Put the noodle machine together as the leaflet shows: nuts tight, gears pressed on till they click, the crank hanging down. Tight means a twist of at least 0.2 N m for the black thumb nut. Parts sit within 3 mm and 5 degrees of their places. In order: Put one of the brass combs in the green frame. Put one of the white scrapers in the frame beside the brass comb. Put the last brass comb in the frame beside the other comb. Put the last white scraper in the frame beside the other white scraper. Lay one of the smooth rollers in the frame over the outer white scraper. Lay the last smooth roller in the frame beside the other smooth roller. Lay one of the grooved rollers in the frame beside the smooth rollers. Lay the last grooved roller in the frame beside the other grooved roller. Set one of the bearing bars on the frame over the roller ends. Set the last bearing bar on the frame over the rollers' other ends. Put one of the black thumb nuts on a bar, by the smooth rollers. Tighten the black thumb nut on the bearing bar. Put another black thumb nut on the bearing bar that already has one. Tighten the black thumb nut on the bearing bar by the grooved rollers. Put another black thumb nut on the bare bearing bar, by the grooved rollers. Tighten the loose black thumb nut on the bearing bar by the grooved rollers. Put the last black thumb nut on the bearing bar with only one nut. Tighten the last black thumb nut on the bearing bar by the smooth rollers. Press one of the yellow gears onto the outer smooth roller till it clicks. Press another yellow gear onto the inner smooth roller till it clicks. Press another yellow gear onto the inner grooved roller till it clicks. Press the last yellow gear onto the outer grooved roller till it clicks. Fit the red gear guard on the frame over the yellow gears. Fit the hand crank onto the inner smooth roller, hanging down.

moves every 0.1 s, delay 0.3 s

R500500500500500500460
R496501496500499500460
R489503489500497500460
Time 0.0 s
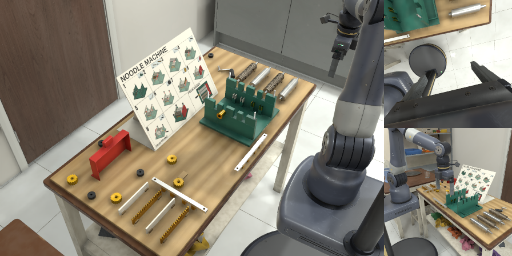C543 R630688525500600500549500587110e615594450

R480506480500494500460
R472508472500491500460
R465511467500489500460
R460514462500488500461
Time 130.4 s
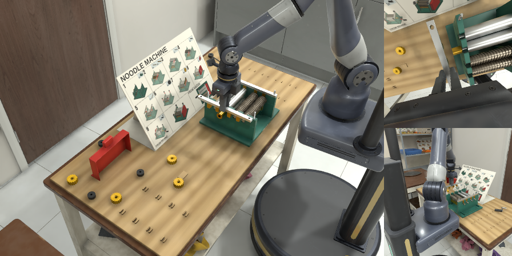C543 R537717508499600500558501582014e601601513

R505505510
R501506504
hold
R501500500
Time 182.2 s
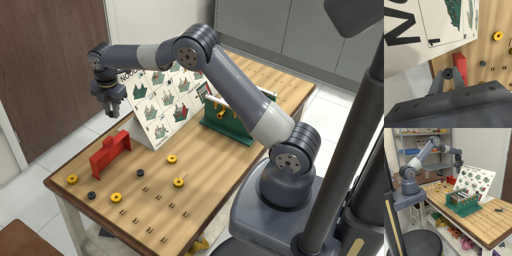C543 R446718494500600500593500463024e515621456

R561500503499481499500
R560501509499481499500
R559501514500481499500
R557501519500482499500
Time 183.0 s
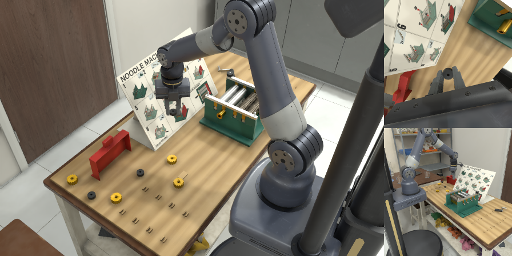C543 R497718499499600499598501519024e544602455

R556501524501481499500
R556501524500482499500
R556501524500482499500
R556500522500481499500
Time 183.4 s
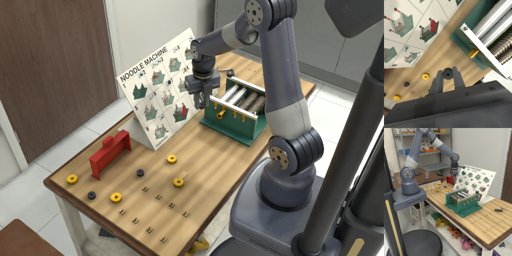C543 R522718509499600500589501546024e555600458

R557499521501481499500
R555499522501482500500
R553500524500482500500
R550500523500484499500
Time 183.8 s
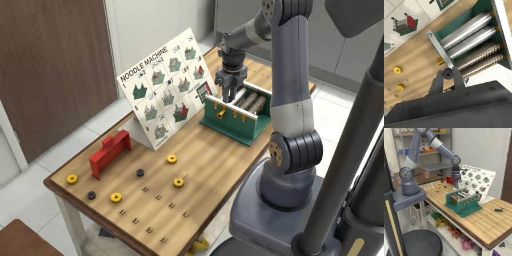C543 R546718518500600500572501569024e565600462

R545499521500485499500
R538499518501487499500
R531500515501489499500
R526500512500491499500
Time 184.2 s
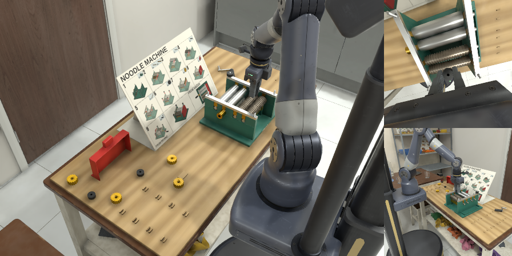C543 R569718528499600500552501585024e573602467

R520500508500493499500
R514500505500496500500
R508499503500498500500
hold
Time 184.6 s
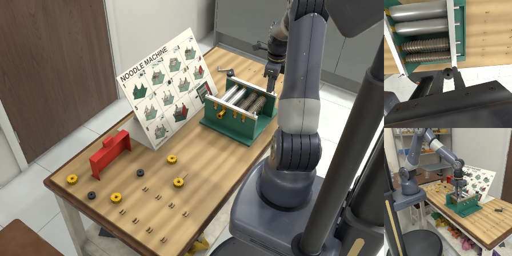C543 R582718534500600500538500593024e578604470

hold
hold
hold
hold
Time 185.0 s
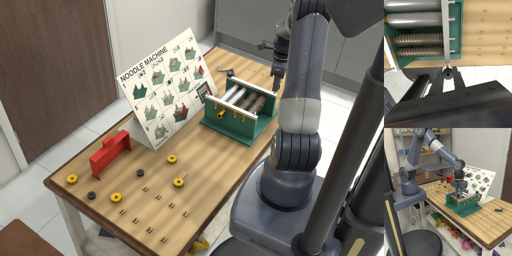C543 R585718535500600500535500594024e579604471

R499500499
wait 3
R499500500500499500500
R499501500
R499502499
R499503499
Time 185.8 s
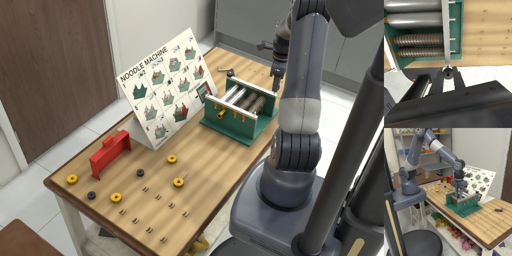C543 R585718535500600500535500594024e579604471

R500503499
R501502499
R501501500
R500500501
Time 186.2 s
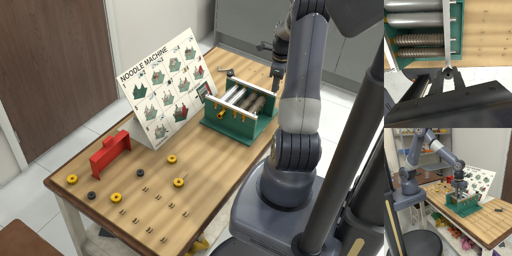C543 R584719535500600500534500594024e579605472

R499500501
R498500500
R499500499
R500499498
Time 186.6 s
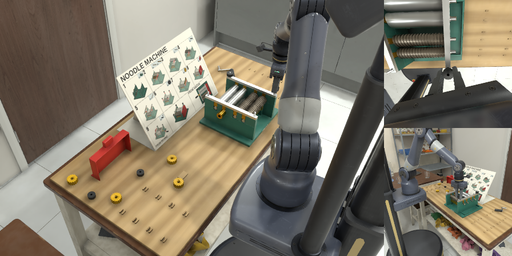C543 R584720535500600500534500594024e579605472

R500500499
R500501500
R500502500
R500502499
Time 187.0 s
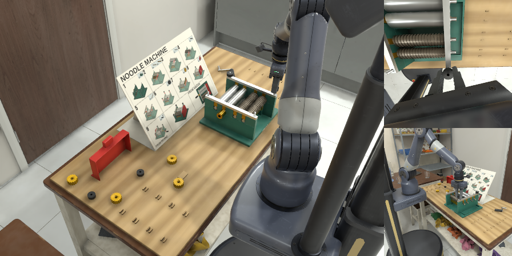C543 R584720534500600500534500594024e579605472

R500501499
hold
hold
R500501499
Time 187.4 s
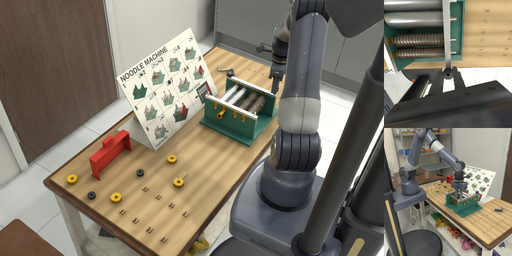C543 R584721534500600500534500594024e579605472

R500503499
R500504500
R500505500
R500504500
R500503500
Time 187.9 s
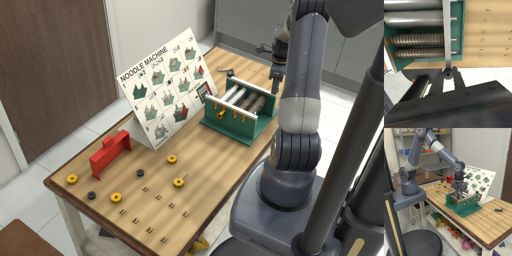C543 R584722534500600500534500594024e579606473

hold
R500501500500503500500
R500501500500517500500
R500501500500534500500
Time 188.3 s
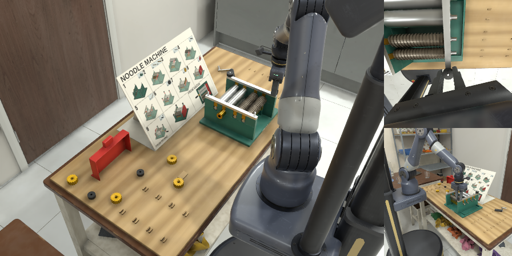C543 R584723535500600500534500594024e579606474

R500501500500547500500
R500501500500553500500
R500501499500556500500
R500501499500557500500
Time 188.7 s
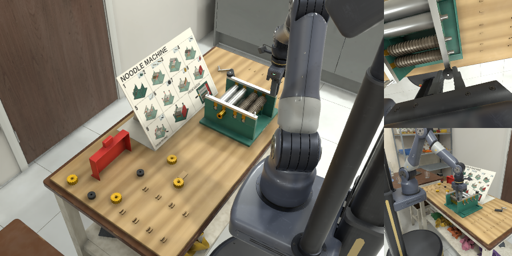C543 R584723535500600500564500577024e579606474

R500501499500557500500
R500501499500558500500
R500501499500558500500
R500501499500557500500
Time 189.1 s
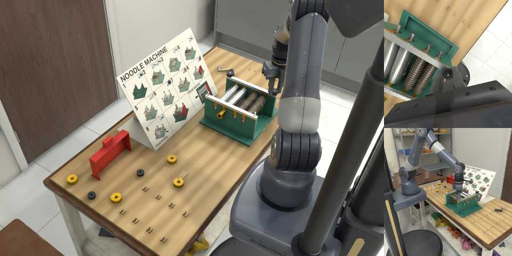C543 R585723535500600500600500505024e579606474

R500501499500557500500
R499501499500557500500
R499501499500556500500
R499501499500557501500
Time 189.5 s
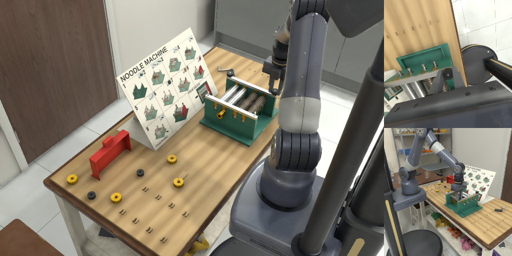C543 R585723535500600500569500428024e579606474

R499501499500558501500
R499501499500557500500
R499501499500557500500
R499501499500557500500
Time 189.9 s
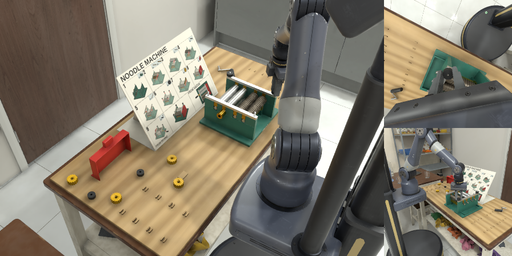C543 R585724534500600500492500400024e579606474

R499501499500553500500
R499501499500548501500
R499501500500538500500
R499501500500526500500
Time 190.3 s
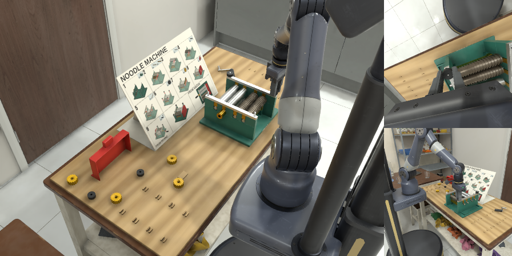C543 R585724534500600500420500440024e579606474

R499501500500514500500
hold
hold
R499501500500500500514
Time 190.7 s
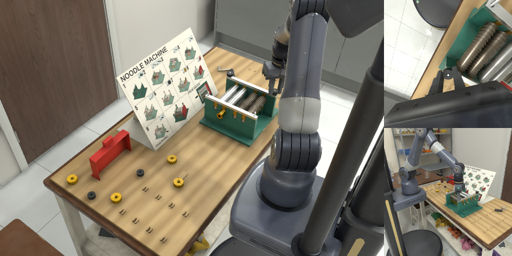C543 R585724534500600500401500485024e579606474

R499501500500500500508
hold
hold
R500500499500497500500
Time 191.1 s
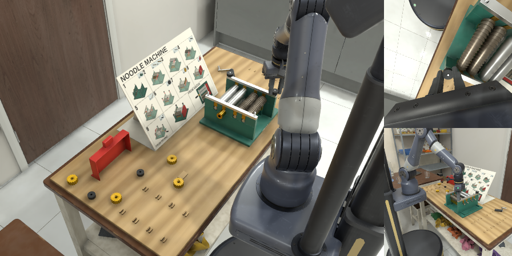C543 R584724534500600500401500487031e579606474

R501500499500483500500
R501500499500467500500
R500500500500455500500
R499500500500448500500
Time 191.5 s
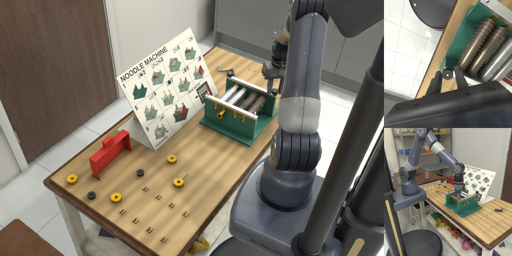C543 R584724534500600500402500481032e579606474

R499499500500445500500
R500499500500444500500
R500499500500444500500
R500500499500443500500
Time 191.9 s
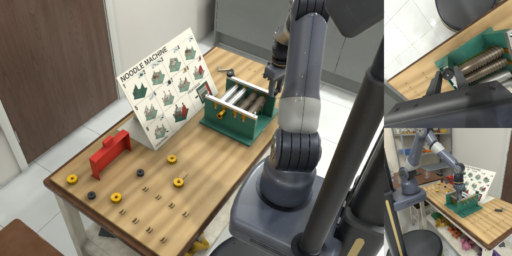C543 R584724534500600500437500422032e579606474

R500500500500444500500
R500500500500444500500
R500499500500444500500
R500499500500443500500
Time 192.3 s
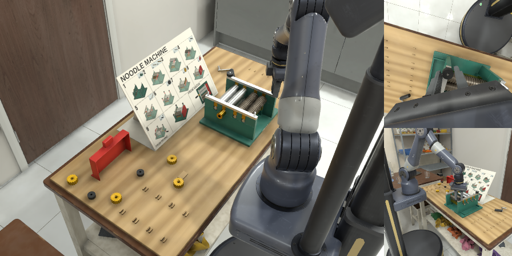C543 R584724534500600500517500401032e579606474

R500499500500444500500
R500500499500444500500
R500500499500444500500
R500500499500444500500
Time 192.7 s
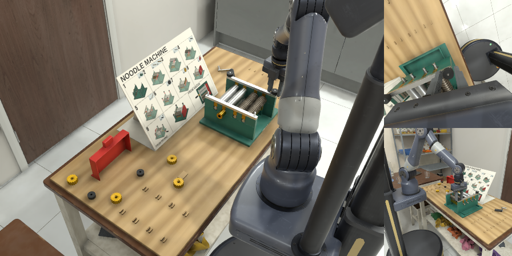C543 R584724535500600500585500447032e579606474

R500500499500444500500
R500499499500444500500
R500499499500444500500
R500500500500444500500
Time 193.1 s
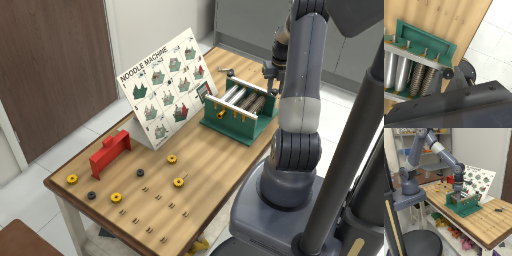C543 R585724534500600500596500529032e579606474

R500500500501444500500
R500500500501444500500
R500499499500444499500
R500499499500445499500
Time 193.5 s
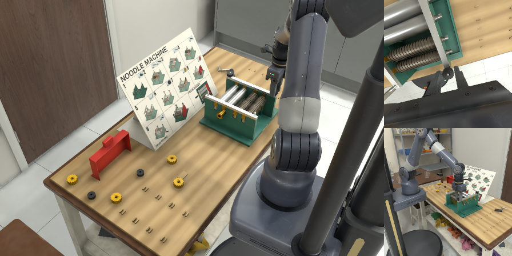C543 R585724534500600500541500591032e579606474

R500500500500448500500
R500500500500453500500
R500500500500463500500
R499499499500474500468
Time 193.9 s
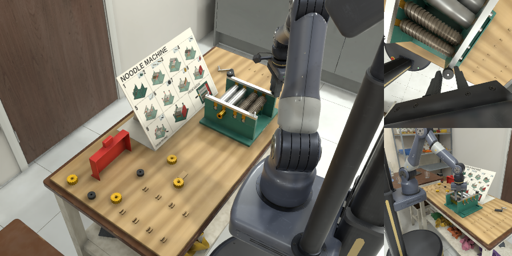C543 R585724534500600500452500588032e579606474

R499500499500487500500
hold
R500500500
R500500500500503500500
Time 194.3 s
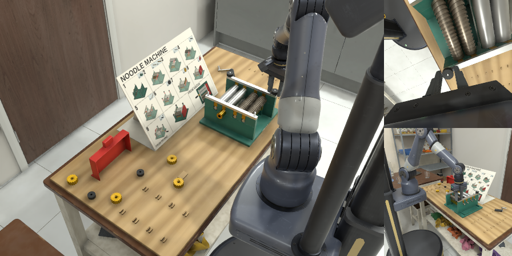C543 R584724534500600500421500562027e579606474

R500500500500517500500
R500500500500533500500
R500500500501546500500
R500500500501554500500
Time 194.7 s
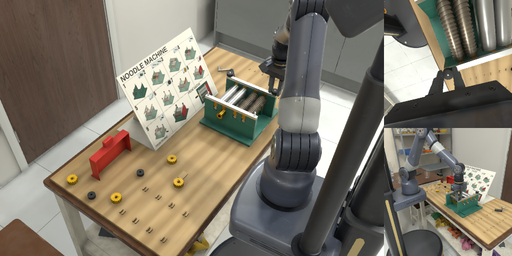C543 R584724534500600500424500565024e579606474

R500500500500556500500
R500500500500556500500
R500499500500556500500
R500499500500556500500
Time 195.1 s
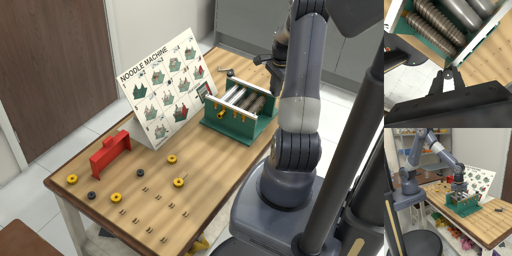C543 R584724534500600500485500599024e579606474

R500499500500556500500
R500499500500556500500
R500499500500557500500
R500499500500557500500
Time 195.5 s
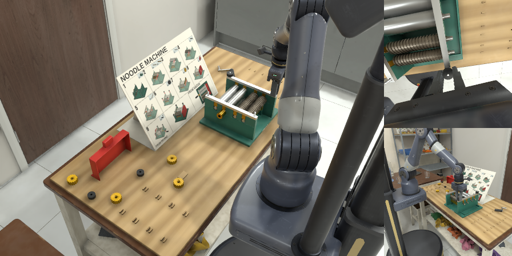C543 R585724534500600500563500577024e579606474

R500499499500556500500
R500499499501555500500
R500499499500556500500
R500499500500557500500
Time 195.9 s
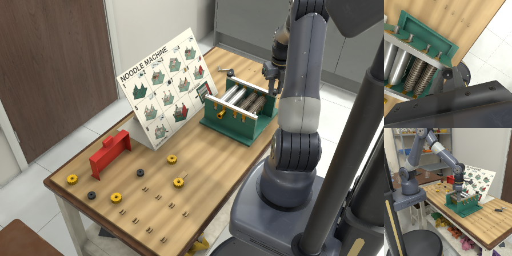C543 R585724534500600500600500503024e579606474

R500499500500557500500
R500499500500556500500
R500499500501556500500
R500499500501556500500
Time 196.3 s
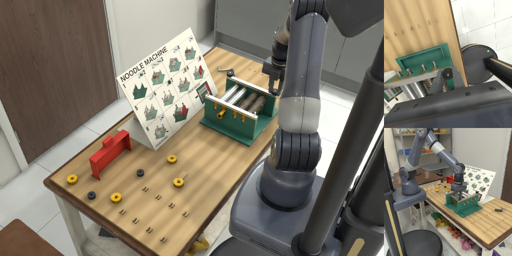C543 R585724534500600500568500427024e579606474

R500499500500556500500
R500499500500557500500
R500499500500556500500
R499499500500556500500
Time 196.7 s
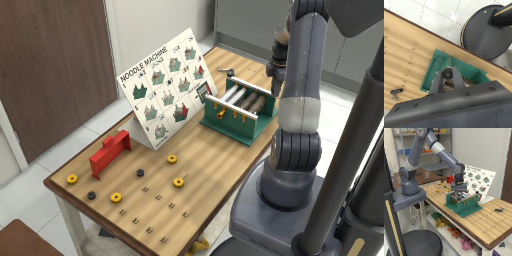C543 R585724534500600500490500400024e579606474

R499499500500553500500
R499499501500548500500
R499499501500538500500
R500499501500526500500
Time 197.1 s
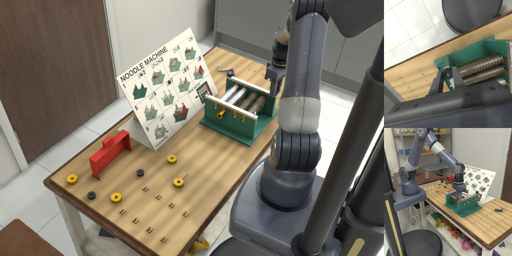C543 R585724534500600500420500440024e579606474

R500499501501513500500
hold
hold
R500499501500500500514
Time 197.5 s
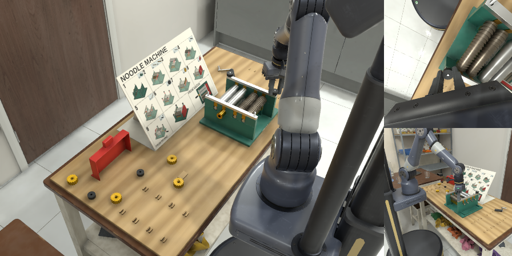C543 R584724534500600500401499486024e579606474

R500499501500500500509
hold
hold
R500499499500497500500
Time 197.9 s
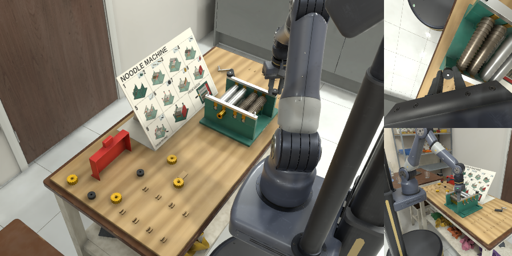C543 R585724535500600500401500488034e579606474

R500499499500483500500
R500500499501466500500
R500500499501454500500
R500499499500447500500
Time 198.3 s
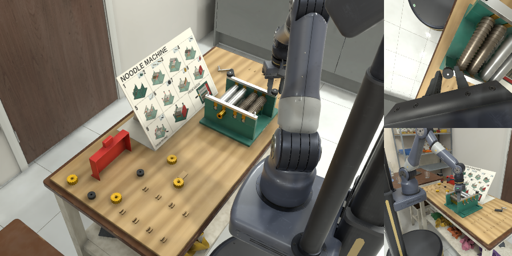C543 R585724535500600500401500483033e579606474

R499499499500444499500
R499500499500444500500
R500500499500444500500
R501500500500444500500
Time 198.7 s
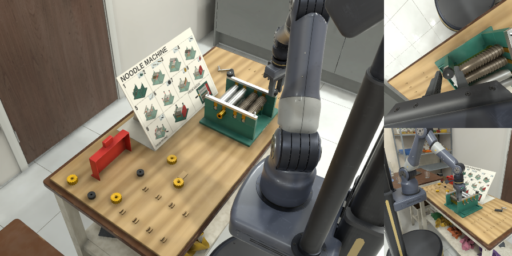C543 R585724535500600500437500423033e579606474

R500499500500444500500
R499499500500445500500
R499500499500444500500
R500500499500444500500
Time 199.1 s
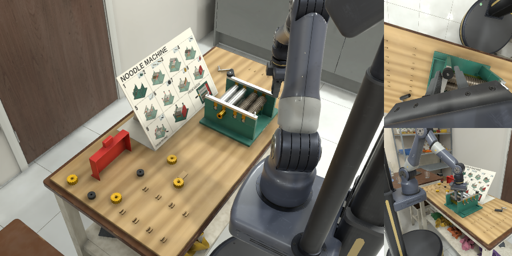C543 R585724534500600500516500401033e579606474

R500500500500444500500
R500499500500444500500
R500499499500444500500
R500500499500444500500
